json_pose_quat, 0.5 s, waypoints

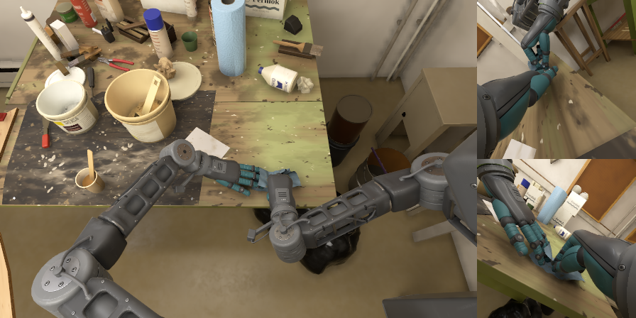R 441 104 816, 47 -6 -88, 87 -12 47, 0, tips 12 45 125, 17 55 127, 6 45 63, -10 43 56. L 479 216 775, 7 -19 -98, 23 96 -17, 25, tips 56 -104 74, 28 -139 101, 3 -150 106, -17 -142 99. Base. Camera 145 215 1587, 46 -3 -89, -13 -99 -4
{"right": {"position": [0.441, 0.104, 0.816], "rotation": [0.181, 0.731, 0.637, 0.164], "gripper": 0.000, "thumb": [0.012, 0.045, 0.125], "index": [0.017, 0.055, 0.127], "middle": [0.006, 0.045, 0.063], "ring": [-0.010, 0.043, 0.056]}, "left": {"position": [0.479, 0.216, 0.775], "rotation": [0.044, 0.114, 0.988, -0.091], "gripper": 0.025, "thumb": [0.056, -0.104, 0.074], "index": [0.028, -0.139, 0.101], "middle": [0.003, -0.150, 0.106], "ring": [-0.017, -0.142, 0.099]}, "base": [0.000, 0.000, 0.000]}

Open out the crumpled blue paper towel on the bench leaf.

{"right": {"position": [0.438, 0.102, 0.809], "rotation": [0.178, 0.731, 0.639, 0.158], "thumb": [0.018, 0.067, 0.116], "index": [0.022, 0.028, 0.115], "middle": [0.006, 0.044, 0.063], "ring": [-0.010, 0.043, 0.055]}, "left": {"position": [0.475, 0.210, 0.791], "rotation": [0.042, 0.111, 0.991, -0.061], "gripper": 0.018, "index": [0.028, -0.141, 0.100], "middle": [0.013, -0.136, 0.116], "ring": [-0.032, -0.146, 0.093]}}
